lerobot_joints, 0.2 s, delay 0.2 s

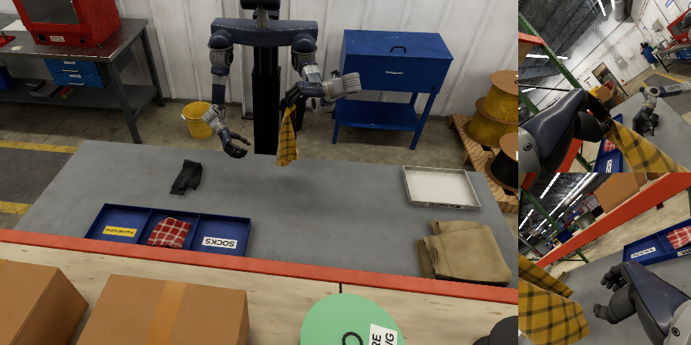R joints 14 23 -20 95 53 -55 38, 570 -11 202, 10 93 -34, 99 -11 0, 40, tips 15 20 124, 21 74 125, 4 74 125, -13 75 122, -28 77 109. L joints 21 81 1 50 88 -112 -51, 561 177 443, 6 -61 -79, -8 78 -62, 0, tips 16 -42 122, 21 -57 125, 4 -57 124, -13 -54 122, -27 -55 110. Torso joints 591. Base. Camera 1714 217 1183, -71 -11 -70, -13 99 -2
{"right_j1.pos": 13.9, "right_j2.pos": 23.4, "right_j3.pos": -20.5, "right_j4.pos": 95.0, "right_j5.pos": 52.6, "right_j6.pos": -55.0, "right_j7.pos": 37.6, "right_grip.pos": 42, "right_thumb_x.pos": 14.7, "right_thumb_y.pos": 19.5, "right_thumb_z.pos": 124.2, "right_index_x.pos": 20.8, "right_index_y.pos": 74.5, "right_index_z.pos": 125.4, "right_middle_x.pos": 4.0, "right_middle_y.pos": 74.5, "right_middle_z.pos": 125.3, "right_ring_x.pos": -12.7, "right_ring_y.pos": 74.5, "right_ring_z.pos": 121.8, "right_little_x.pos": -27.8, "right_little_y.pos": 76.6, "right_little_z.pos": 109.4, "left_j1.pos": 21.0, "left_j2.pos": 81.0, "left_j3.pos": 0.5, "left_j4.pos": 50.4, "left_j5.pos": 88.2, "left_j6.pos": -111.6, "left_j7.pos": -51.0, "left_grip.pos": 0, "left_thumb_x.pos": 15.8, "left_thumb_y.pos": -42.3, "left_thumb_z.pos": 122.2, "left_index_x.pos": 20.7, "left_index_y.pos": -56.6, "left_index_z.pos": 124.7, "left_middle_x.pos": 3.9, "left_middle_y.pos": -57.4, "left_middle_z.pos": 123.9, "left_ring_x.pos": -12.6, "left_ring_y.pos": -53.8, "left_ring_z.pos": 121.8, "left_little_x.pos": -27.2, "left_little_y.pos": -55.5, "left_little_z.pos": 109.6, "t1.pos": 590.7, "forward.pos": 0.0, "left.pos": 0.0, "turn_left.pos": 0.0}

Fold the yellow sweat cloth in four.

{"right_j1.pos": 11.1, "right_j2.pos": 30.1, "right_j3.pos": -20.5, "right_j4.pos": 86.0, "right_j5.pos": 60.0, "right_j6.pos": -53.9, "right_j7.pos": 33.9, "right_grip.pos": 35, "right_thumb_x.pos": 15.2, "right_thumb_y.pos": 23.5, "right_thumb_z.pos": 124.2, "right_index_x.pos": 20.8, "right_index_y.pos": 71.4, "right_index_z.pos": 125.4, "right_middle_x.pos": 4.0, "right_middle_y.pos": 71.9, "right_middle_z.pos": 125.3, "right_ring_x.pos": -12.7, "right_ring_y.pos": 72.5, "right_ring_z.pos": 121.8, "right_little_x.pos": -27.8, "right_little_y.pos": 74.6, "right_little_z.pos": 109.4, "left_j1.pos": 21.0, "left_j2.pos": 81.0, "left_j3.pos": 0.5, "left_j4.pos": 50.4, "left_j5.pos": 88.2, "left_j6.pos": -111.6, "left_j7.pos": -51.0, "left_grip.pos": 0, "left_thumb_x.pos": 17.2, "left_thumb_y.pos": -52.3, "left_thumb_z.pos": 118.0, "left_index_x.pos": 20.0, "left_index_y.pos": -50.2, "left_index_z.pos": 122.1, "left_middle_x.pos": 4.0, "left_middle_y.pos": -55.3, "left_middle_z.pos": 123.1, "left_ring_x.pos": -12.6, "left_ring_y.pos": -54.6, "left_ring_z.pos": 121.8, "left_little_x.pos": -27.2, "left_little_y.pos": -55.4, "left_little_z.pos": 109.6, "t1.pos": 590.7, "forward.pos": 0.3, "left.pos": 0.0, "turn_left.pos": 0.0}
